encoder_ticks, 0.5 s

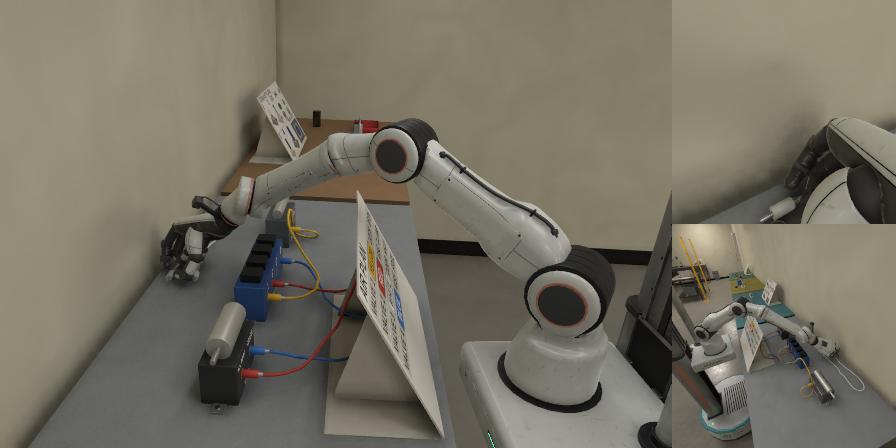R joints 36 55 66 42 22 -19, 814 -419 870, 42 32 -85, 61 -79 0, 22, tips 24 36 155, 24 97 157, 9 61 105, -14 57 94, -30 56 85. Torso joints 501. Base. Camera 479 699 1509, -5 -91 -41, -100 4 3
2463,2674,2800,2523,2300,1834,22,24,36,155,24,97,157,9,61,105,-14,57,94,-30,56,85,501,0,0,2048

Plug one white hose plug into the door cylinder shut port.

2462,2691,2786,2531,2295,1831,21,24,36,155,23,97,157,9,62,104,-14,57,94,-30,56,85,501,0,0,2048
